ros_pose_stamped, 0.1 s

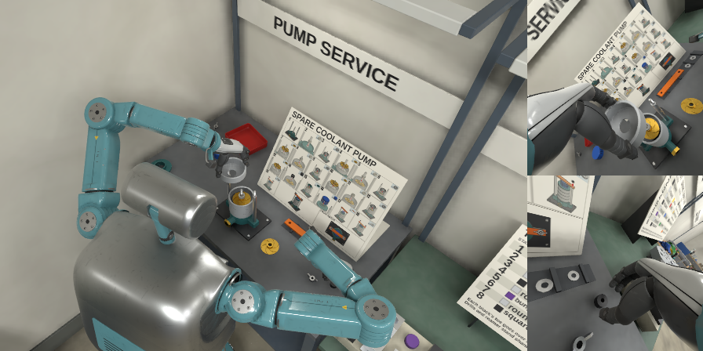R 387 -400 43, 0 0 -100, 25 -97 0, 44, tips 15 18 124, 24 76 126, 7 77 125. L 460 23 277, 0 0 -100, -89 45 0, 85, tips 14 4 125, 24 -97 127, 6 -95 126. Base. Camera -255 -453 1240, 58 30 -76, 48 -88 3
right_pose: {position: {x: 0.3874, y: -0.3996, z: 0.0433}, orientation: {x: -0.992, y: -0.124, z: -0.001, w: 0.001}}
right_gripper: {position: 0.0436}
right_thumb: {thumb_x: 0.0147, thumb_y: 0.0177, thumb_z: 0.1243}
right_index: {index_x: 0.0241, index_y: 0.0759, index_z: 0.1257}
right_middle: {middle_x: 0.0066, middle_y: 0.0767, middle_z: 0.1253}
left_pose: {position: {x: 0.4600, y: 0.0234, z: 0.2767}, orientation: {x: -0.526, y: 0.850, z: 0.002, w: 0.000}}
left_gripper: {position: 0.0845}
left_thumb: {thumb_x: 0.0143, thumb_y: 0.0036, thumb_z: 0.1248}
left_index: {index_x: 0.0240, index_y: -0.0971, index_z: 0.1269}
left_middle: {middle_x: 0.0062, middle_y: -0.0949, middle_z: 0.1258}
base: {forward: 0.0000, left: 0.0000, turn_left: 0.000}

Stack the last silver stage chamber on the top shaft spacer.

right_pose: {position: {x: 0.3874, y: -0.3994, z: 0.0435}, orientation: {x: -0.992, y: -0.124, z: -0.001, w: 0.001}}
right_gripper: {position: 0.0438}
right_thumb: {thumb_x: 0.0149, thumb_y: 0.0175, thumb_z: 0.1244}
left_pose: {position: {x: 0.4716, y: 0.0090, z: 0.2467}, orientation: {x: -0.530, y: 0.848, z: -0.001, w: -0.002}}
left_gripper: {position: 0.0698}
left_thumb: {thumb_x: 0.0142, thumb_y: -0.0115, thumb_z: 0.1266}
left_index: {index_x: 0.0235, index_y: -0.0946, index_z: 0.1273}
left_middle: {middle_x: 0.0066, middle_y: -0.0866, middle_z: 0.1257}
base: {forward: 0.0000, left: -0.0001, turn_left: 0.000}
